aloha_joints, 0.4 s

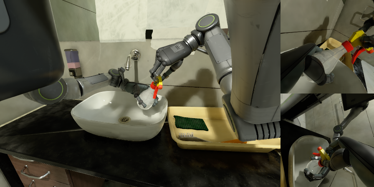R joints 31 27 100 87 -108 -100, 591 -213 277, 36 41 -83, -68 73 6, 12, tips 20 46 147, 29 81 149, 8 72 148, -12 51 67, -26 50 60. L joints 42 -10 50 57 -75 -14, 628 -164 136, -57 -59 -57, -73 69 3, 51, tips 18 -21 146, 25 -90 148, 5 -89 148, -14 -91 143, -32 -100 129. Torso joints 870. Camera 56 -260 415, 90 23 -36, 24 -97 -2
[0.730, -0.181, 0.873, 0.995, -1.309, -0.244, 0.45, 0.018, -0.021, 0.146, 0.025, -0.090, 0.148, 0.005, -0.089, 0.148, -0.014, -0.091, 0.143, -0.032, -0.100, 0.129, 0.545, 0.464, 1.747, 1.516, -1.885, -1.741, 0.11, 0.020, 0.046, 0.147, 0.029, 0.081, 0.149, 0.008, 0.072, 0.148, -0.012, 0.051, 0.067, -0.026, 0.050, 0.060, 0.870]

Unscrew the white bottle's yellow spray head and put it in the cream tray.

[0.733, -0.183, 0.875, 0.977, -1.312, -0.233, 0.32, 0.019, -0.055, 0.140, 0.024, -0.073, 0.146, 0.006, -0.086, 0.148, -0.013, -0.086, 0.141, -0.030, -0.093, 0.130, 0.568, 0.451, 1.737, 1.502, -1.944, -1.772, 0.00, 0.022, 0.085, 0.126, 0.025, 0.062, 0.142, 0.007, 0.054, 0.139, -0.012, 0.051, 0.067, -0.025, 0.049, 0.061, 0.870]
